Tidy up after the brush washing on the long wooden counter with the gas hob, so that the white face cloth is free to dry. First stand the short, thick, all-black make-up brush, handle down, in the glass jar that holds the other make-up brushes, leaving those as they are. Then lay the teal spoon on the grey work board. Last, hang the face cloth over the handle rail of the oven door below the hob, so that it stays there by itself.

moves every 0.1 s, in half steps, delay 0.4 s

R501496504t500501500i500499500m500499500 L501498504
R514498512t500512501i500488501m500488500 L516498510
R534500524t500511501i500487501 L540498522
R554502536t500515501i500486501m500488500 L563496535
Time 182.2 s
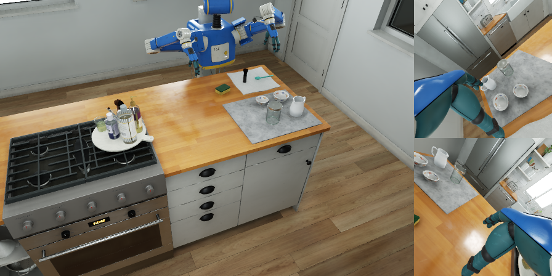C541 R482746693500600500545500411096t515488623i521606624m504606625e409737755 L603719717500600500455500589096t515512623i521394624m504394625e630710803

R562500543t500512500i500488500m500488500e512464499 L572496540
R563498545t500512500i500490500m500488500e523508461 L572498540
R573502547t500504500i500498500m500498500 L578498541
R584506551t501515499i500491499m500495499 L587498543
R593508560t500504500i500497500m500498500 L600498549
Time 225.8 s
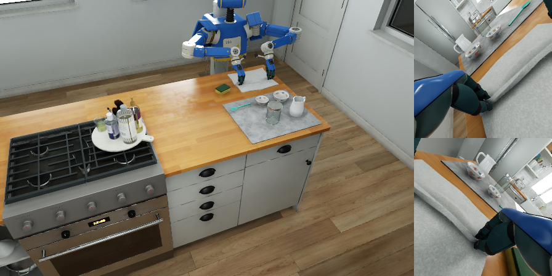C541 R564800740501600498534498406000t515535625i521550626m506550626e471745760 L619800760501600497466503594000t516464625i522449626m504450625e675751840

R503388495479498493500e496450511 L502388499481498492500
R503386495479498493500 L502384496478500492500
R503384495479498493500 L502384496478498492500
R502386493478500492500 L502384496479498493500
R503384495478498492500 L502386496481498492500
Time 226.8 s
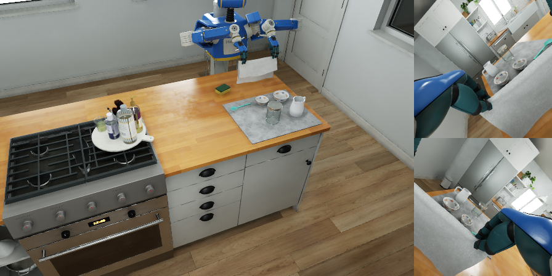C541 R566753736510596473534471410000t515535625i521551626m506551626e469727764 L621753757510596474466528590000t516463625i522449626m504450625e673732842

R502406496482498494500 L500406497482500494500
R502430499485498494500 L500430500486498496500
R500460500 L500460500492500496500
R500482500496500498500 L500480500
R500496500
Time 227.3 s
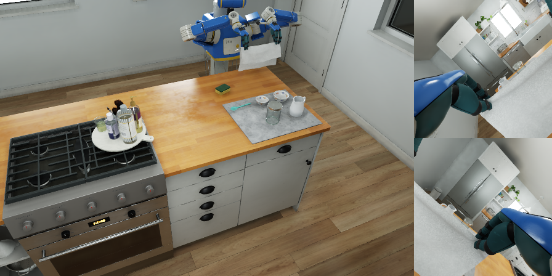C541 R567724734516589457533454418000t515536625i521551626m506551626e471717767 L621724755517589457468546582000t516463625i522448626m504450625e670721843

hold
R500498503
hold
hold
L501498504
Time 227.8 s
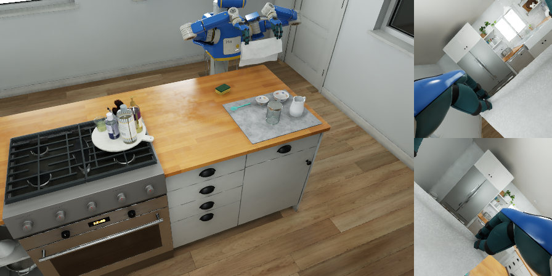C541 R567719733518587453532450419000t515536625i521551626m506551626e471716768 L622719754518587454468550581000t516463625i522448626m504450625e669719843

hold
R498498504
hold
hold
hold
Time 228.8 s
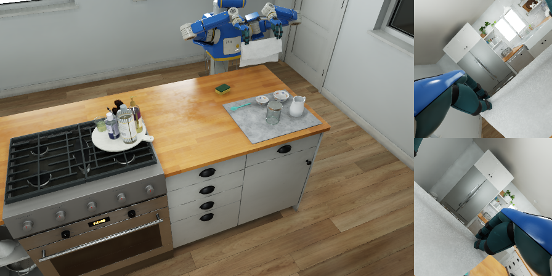C541 R567719733518587453532450419000t515536625i521551626m506551626e471716768 L622719755518587454468550581000t516463625i522448626m504450625e669719843

hold
hold
hold
B500503498
B500507494
B499512490
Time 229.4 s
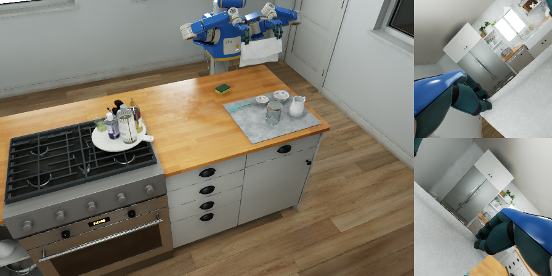C541 R567719733518587453532450419000t515536625i521551626m506551626e471716768 L622719755518587454468550581000t516463625i522448626m504450625e669719843

B499517486
B499522482
B500527478
B499531475
R504496502 B499536471
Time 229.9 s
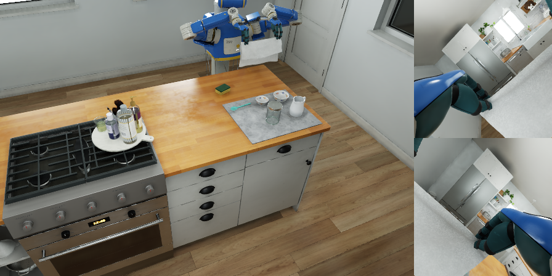C541 R567720734517587453530450419000t515536625i521551626m506551626e472716771 L622719754518587454471550582000t516463625i522448626m504450625e672719842

B499541467
Rt505535484 B499545463
B499548460
B499553457
Ri497477488 B500557454
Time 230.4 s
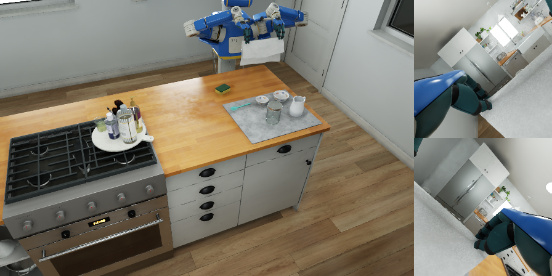C541 R569719738513587452523450416000t514536625i521551626m506551626e477716781 L625719753513587452477550584000t516463625i522448626m504450625e681719838

B500560451
Lt503465483 B500562448
B500566446
B500569444
B500572442
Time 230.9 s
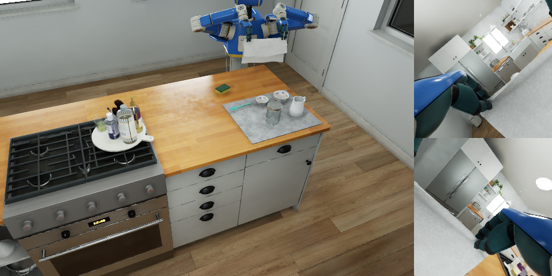C541 R573719746505587450509450414000t514536625i522551626m506552627e491716805 L632719751505587451492550586000t516462625i522448626m504450625e702719824

B500573440
B500575438
B501577436
B501578436
B501580435
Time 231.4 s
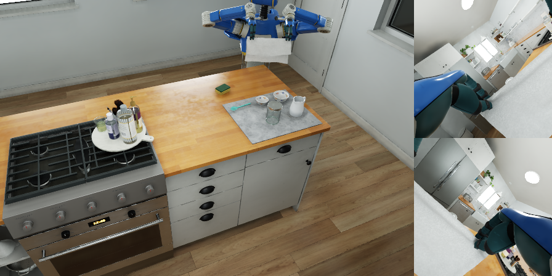C541 R579719753496587450493450414000t514536625i522550626m506552627e506716824 L638719748496587450507550586000t517462625i522448626m504450625e718719808

B500580435
B500579435
B501581434
B501581434
B501580434
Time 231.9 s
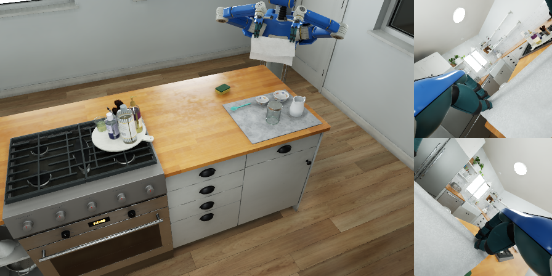C541 R588719760485587452474450418000t513536625i522550626m506552627e533716846 L644719742485587453527550583000t517462625i522448626m504450625e736719783

B501578436
B501577437
B500576438
B500573440
B500572441
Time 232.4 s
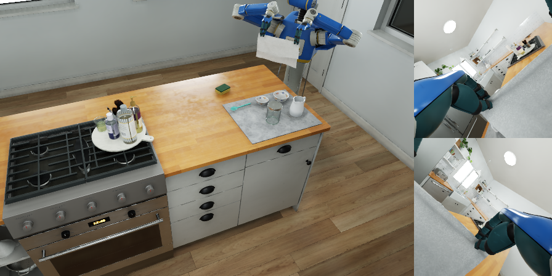C541 R600719765474587457455450426000t513536625i522550625m506552627e565716861 L650719734475587457545550574000t517462625i522448626m504450625e748719753

B500569443
Ri497478489 B500566446
B500563448
B500561451
B499557453
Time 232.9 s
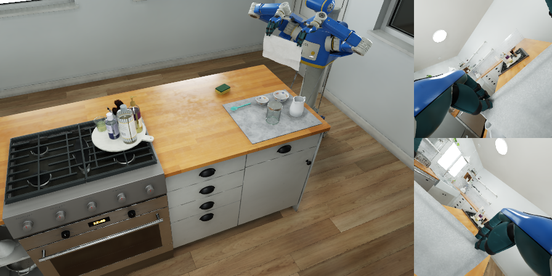C541 R612719767464587465439450438000t512536625i522550625m506552627e604716869 L653719726465587465561550562000t518462625i522448626m504451625e753719718

B499554456
B499549460
B500546463
B500542465
B499537470
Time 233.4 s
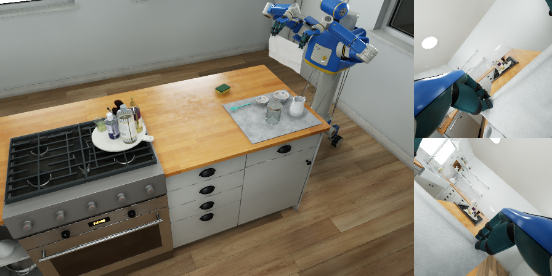C541 R620719767459587471430450449000t512536625i521549625m506552627e626716869 L654719719460587471570550551000t518462625i522447626m504451625e752719698

B499533473
B499528477
B500523481
B499518485
B499513489
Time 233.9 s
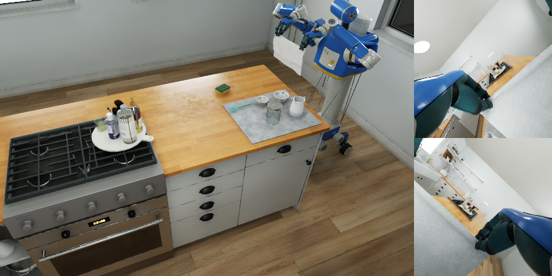C541 R626719765456587476424450458000t512536625i521549625m506552627e646716866 L654720714457587476576550542000t518462625i522447626m504451624e748719680

B499508493
B500504497
B500502498
B500505497
B499509495
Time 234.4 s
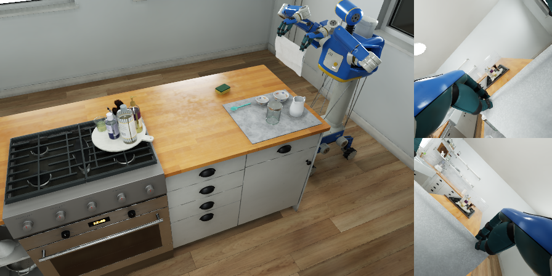C541 R629719765455587479422450462000t511536625i521549625m506552627e656716864 L654719712455587478578550538000t518462625i522447626m504451624e745719672

B499513492
B498516489
B498520487
B497524484
B497528482
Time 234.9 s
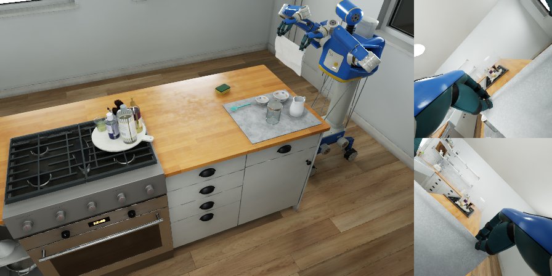C541 R629720765455587479421450464000t511536625i521549625m506552627e659716863 L654719712455587479579550536000t518462625i522447626m504451624e745719669

B497531480
B497535477
B496538475
B496542473
B496545471
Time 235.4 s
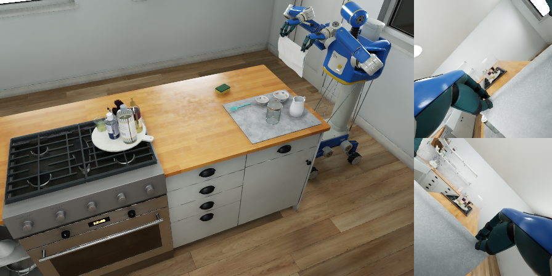C541 R635719762453587482419450468000t511536625i521549625m506552627e669716858 L656719708454587481581550531000t518461625i522447626m504451624e744719659

Rt508535484 B496549469
B495552467
B495554465
B495556463
B496560461
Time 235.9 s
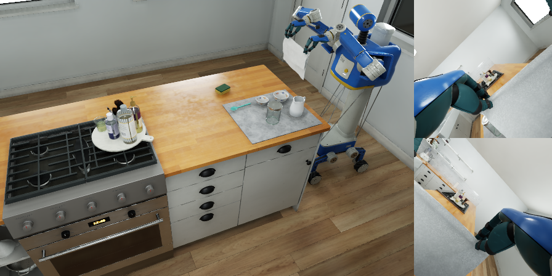C541 R641719757452587486417450475000t511536625i521549625m506552627e682716851 L658719701452587486583550524000t519461625i522447626m504451624e742719647

B495562459
B495565458
B495567457
B495569456
B494571453
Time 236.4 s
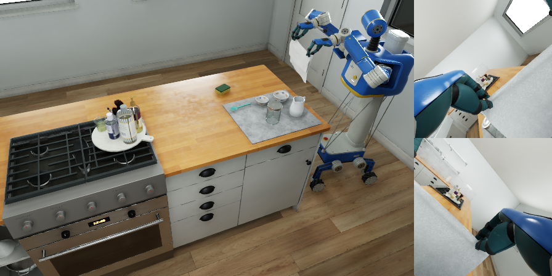C541 R651719749450587492415450487000t511536625i521548625m506553627e703716837 L660719691451587492586550513000t519461625i522447626m504451624e736719627

B494573452
Rm499485492 B495575451
B495577451
B495577450
B494579449
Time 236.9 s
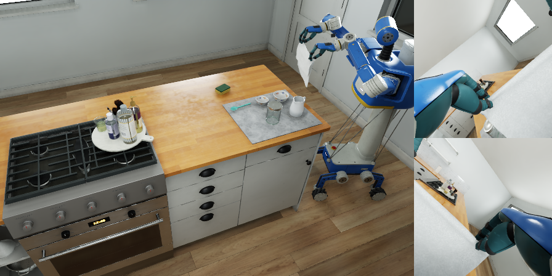C541 R662719736450587501413450502000t511536625i521548625m506553627e730716811 L660719677450587501587550498000t519461625i522447626m504452624e723719599

B494580448
B494579449
B495581447
B495581447
B495580448
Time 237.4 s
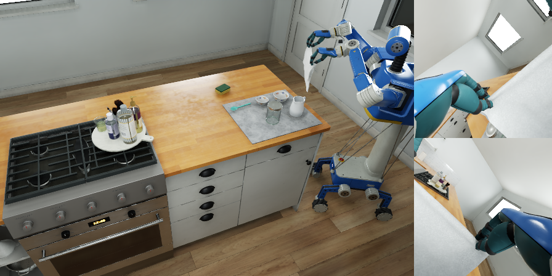C541 R669719722451587509415450516000t510536625i521548625m507553627e747716788 L658719664451587509585550484000t519461625i522447626m504452624e710719579

B494580448
B494581447
B494580448
B494582447
B494580448
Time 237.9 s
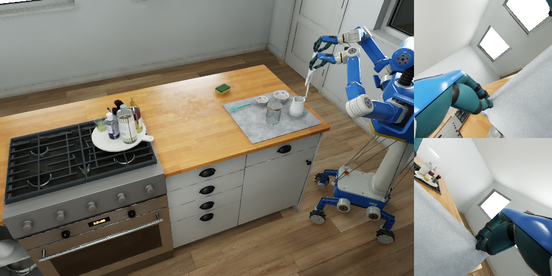C541 R675719703454587519420450533000t510536624i521547625m507553627e767716749 L653719649454587519580550467000t520461625i522447626m504452624e684719554

Lt500467483 B495578449
B495578450
B495576451
B494574452
B494573452
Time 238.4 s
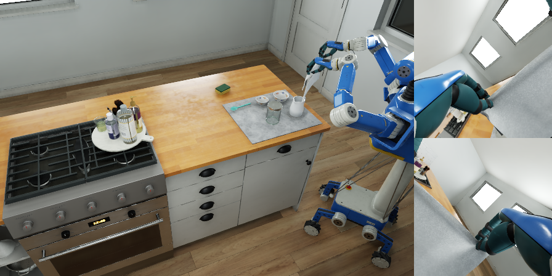C541 R678719687458587527426450546000t510536624i521547625m507553627e775716721 L647719637458587526574550454000t520461625i522447627m504452624e664719540

B494573453
B495570455
B495568456
B495566457
B495563459
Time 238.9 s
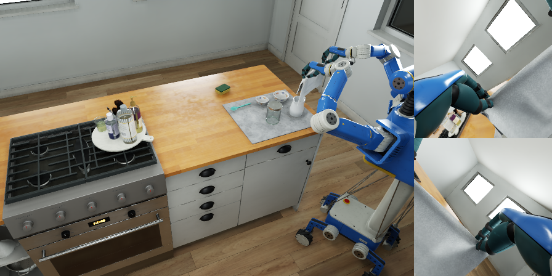C541 R678719670463587534435450558000t509536624i521547625m507553627e779716686 L638719627463587533565550442000t520461625i522447627m504453624e638719528

B495560461
B495559462
B496555465
Rt510535484 B496552466
B496548468
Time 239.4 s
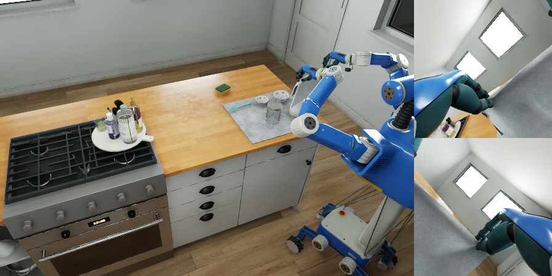C541 R674719654469587539446450568000t509536624i521547624m507553627e776716650 L628719618469587539554550432000t521461625i522447627m504453623e609719520

B496545470
B496542473
B496539475
B496536477
B497533478
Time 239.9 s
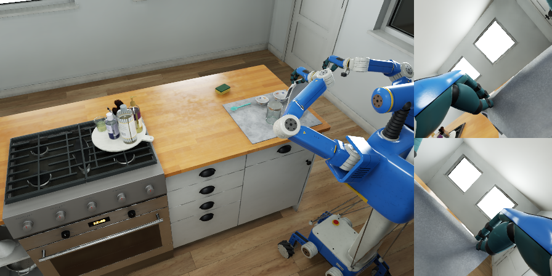C541 R670719645474587542453450573000t509536624i521547624m507553627e772716631 L620719613473587542547550427000t521461625i522447627m504453623e593719518

B497530481
B498525484
B498521486
B498518488
B498514491
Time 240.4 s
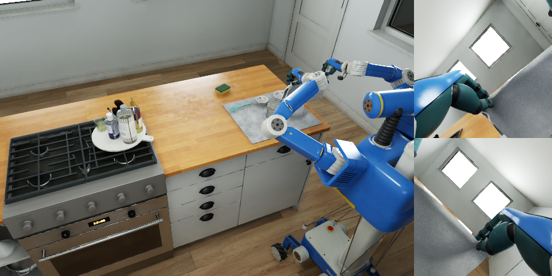C541 R667719637477587545460450577000t509536624i521546624m507553627e767716615 L615719610477587544540550423000t521461625i522447627m504453623e578719518

B499510494
B500506496
hold
hold
hold
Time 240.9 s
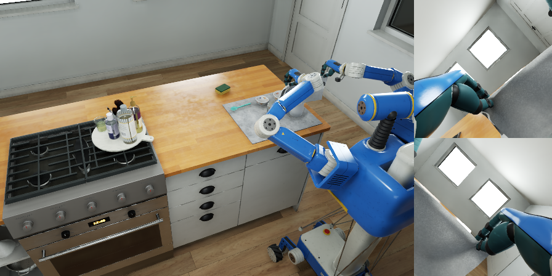C541 R664719633479587546463450578000t509536624i521546624m507553627e763716605 L611719609479587545537550421000t521461625i522447627m504453623e570719518

hold
hold
hold
hold
hold
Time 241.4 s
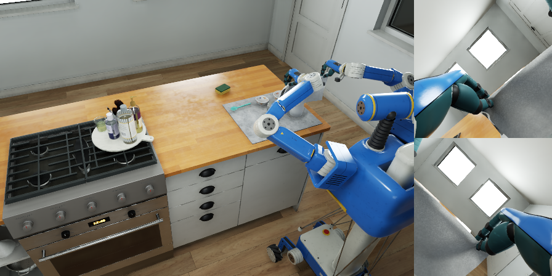C541 R665719634479587545464450579000t509536624i521546624m507553627e763716605 L612719609479587545536550421000t521461625i522447627m504453623e569719518

hold
B500502500
B499505500
B499509500
B498513500
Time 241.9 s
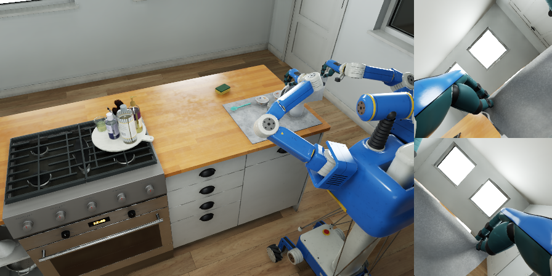C541 R665719634479587546464450579000t509536624i521546624m507553627e763716605 L612719609479587545536550421000t521461625i522447627m504453623e569719518

B497518499
B496522499
B496526499
B496529500
B495534499
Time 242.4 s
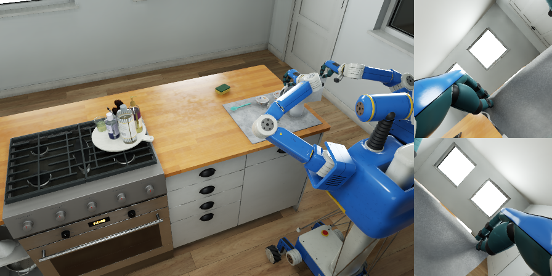C541 R662719632479587545464450579000t509536624i521546624m507553627e760716603 L609719607479587545536550421000t521461625i522447627m504453623e567719517

B494537499
B494541499
B493544499
B493549499
B492552499
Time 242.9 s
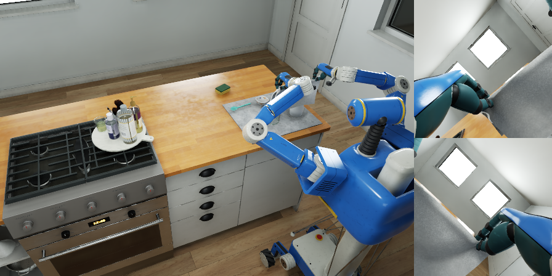C541 R650719623479587545464450579000t509536624i521546624m507553627e749716595 L596719599479587545536550421000t521461625i522447627m504453623e555719509

B492555499
L496498495 B491557499
B491561499
B490564499
B490566498
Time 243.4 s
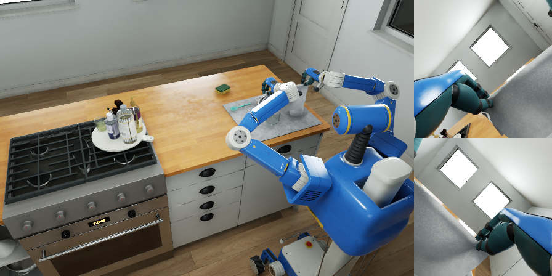C541 R627719609479587546464450579000t509536624i521546624m507553627e725716579 L574719585479587545536550421000t521461625i522447627m504453623e531719494

B490568498
B490571499
B489572499
B489573498
B489575498
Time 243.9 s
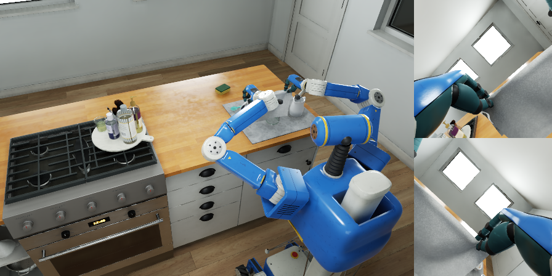C541 R601719591480587546465450579000t509536624i521546624m507553627e698716561 L547719567479587545535550421000t521461625i522447627m504453623e503719476

B488577499
B488577499
B488579498
B488580498
B488581498
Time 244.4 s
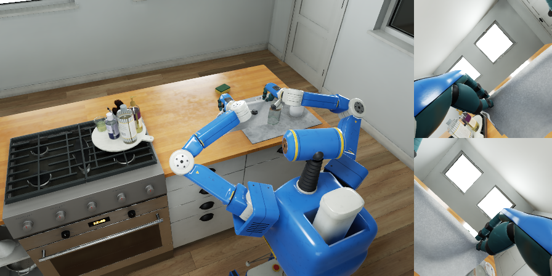C541 R572719573480587546465450579000t509536624i521546624m507553627e673716544 L519719549480587545535550421000t521461625i522447627m504453623e478719461

B488580498
B488579498
B488579499
B488579499
B488580498
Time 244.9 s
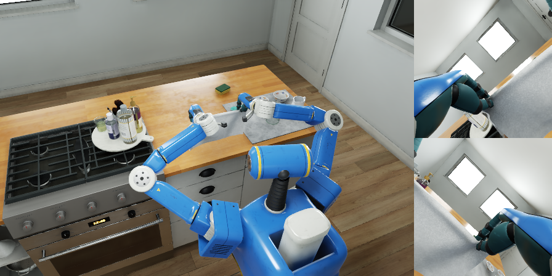C541 R538719550480587546465450579000t509536624i521546624m507553627e639716522 L484719527480587546534550420000t521461625i522447627m504453623e443719440

B488577498
B488578498
B489576499
B489574499
B489573499
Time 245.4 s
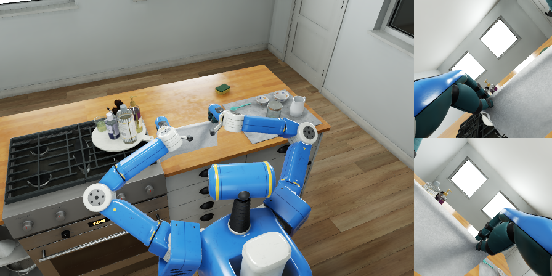C541 R501719527481587546466450580000t509536624i521546624m507553627e598716495 L447719504480587546534550420000t521461625i522447627m504453623e402719414

B489570498
B490568498
B490566498
B490565499
B491561499
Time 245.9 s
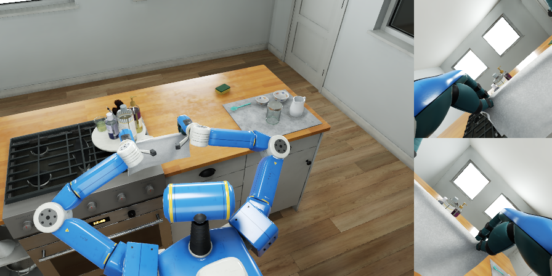C541 R471719509481587546466450580000t509536624i521546624m507553627e572716478 L418719486481587546534550420000t521461625i522447627m504453623e376719398

B491559499
B492556499
B492553499
B493548499
B493546499
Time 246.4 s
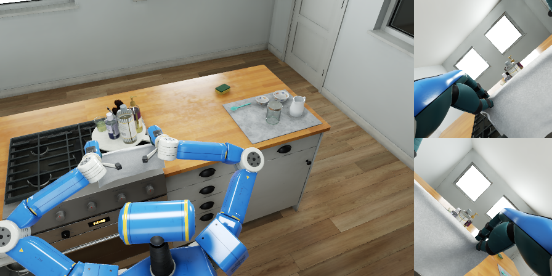C541 R441719490481587546467450580000t509536624i521546624m507553627e539716457 L387719467481587546533550420000t521461625i522447627m504453623e342719379

B493542499
B494539499
B495534499
B495532499
B496528500
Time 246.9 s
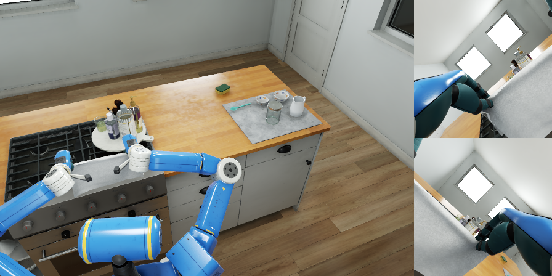C541 R422719478481587546467450580000t509536624i521546624m507553627e521716446 L368719456481587546533550420000t521461625i522447627m504453623e324719368

B497523500
B497519500
B497514499
B498511500
B499507500
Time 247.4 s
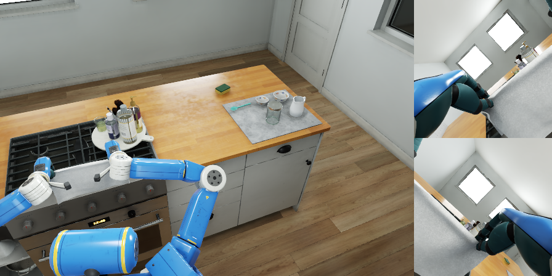C541 R407719469482587547467450580000t509536624i521546624m507553627e504716436 L353719447481587546533550420000t521461625i522447627m504453623e307719358

hold
hold
hold
hold
hold
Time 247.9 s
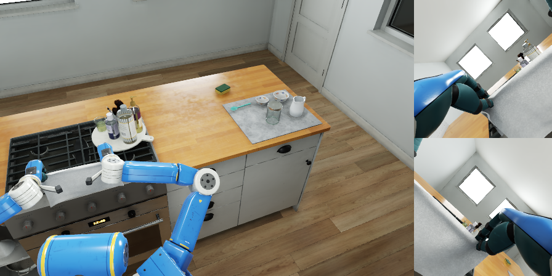C541 R403719466482587547467450580000t509536624i521546624m507553627e500716433 L349719444481587546533550420000t521461625i522447627m504453623e303719356

hold
hold
hold
hold
hold
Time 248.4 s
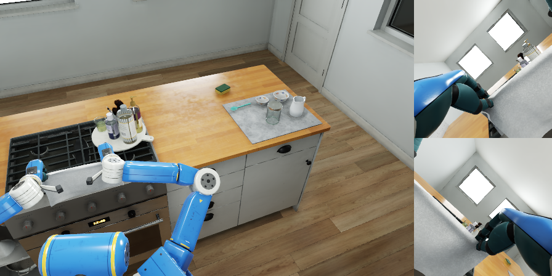C541 R403719466481587546467450580000t509536624i521546624m507553627e500716433 L349719445481587546533550420000t521461625i522447627m504453623e303719356

hold
hold
hold
hold
hold
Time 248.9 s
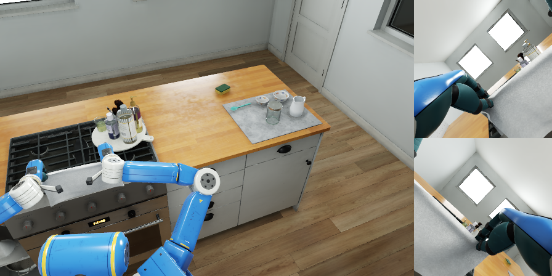C541 R403719466481587546467450580000t509536624i521546624m507553627e500716433 L349719445481587546533550420000t521461625i522447627m504453623e303719356

hold
hold
hold
hold
hold
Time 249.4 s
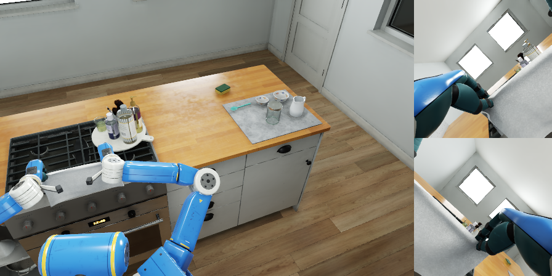C541 R403719466481587546467450580000t509536624i521546624m507553627e500716433 L349719445481587546533550420000t521461625i522447627m504453623e303719356

hold
hold
hold
hold
hold
hold
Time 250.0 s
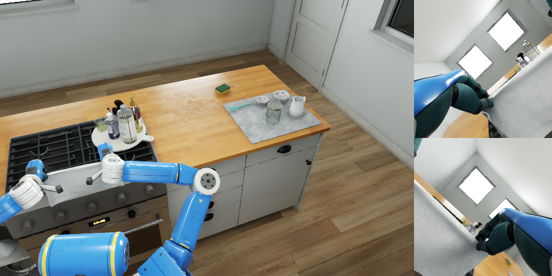C541 R403719466481587546467450580000t509536624i521546624m507553627e500716433 L349719445481587546533550420000t521461625i522447627m504453623e303719356

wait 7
R500522497503500500500 L500522497503500500500
R499550496504500502500 L499550496504500502500
R498584497507500502500 L496584495507500502500
R496602495508500504500 L496602495508500504500
R496614495511500504500e511548514 L496614495509500505500
R498616494511500504500e507552515 L496616495509500505500
R498614494511500504500e500552516 L495614494511500504500
R497616492508500504500 L497616492510502503500e485560491
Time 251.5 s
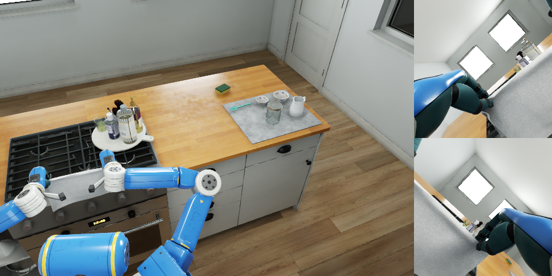C541 R403733466480584550468446578000t509536624i521546624m507553627e502722435 L349733444480585549532553422000t521461625i522447627m504453623e299726354

R495614494508500504500 L496614495510502503500e488562494
R496616495510500503500 L496616495508500504500e489568499
R496616495511500504500 L496616495511500504500e493574501
R499616496511500504500 L496616495511500504500
R498616494511500504500 L498616494511500504500
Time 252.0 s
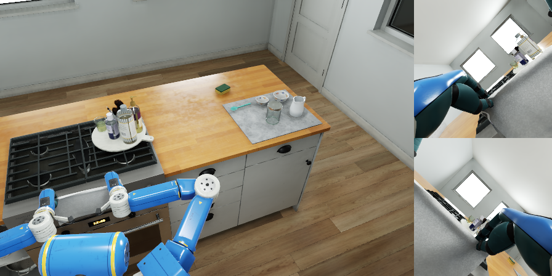C541 R402761466477579557470439574000t508536624i521546624m507553627e502735439 L347761444477579556530561426000t521461625i522447627m504453623e295740352

R498616494510500503500 L496614495509500505500e504580499
R496614495510500503500e481582502 L496614495509500505500e506574498
R498612497509500505500e482576499 L496612495511500504500e509572495
R496612495509500505500e481576495 L495612494511500504500e513576494
R498604494508500504500e483574491 L496604495511500504500e515572493
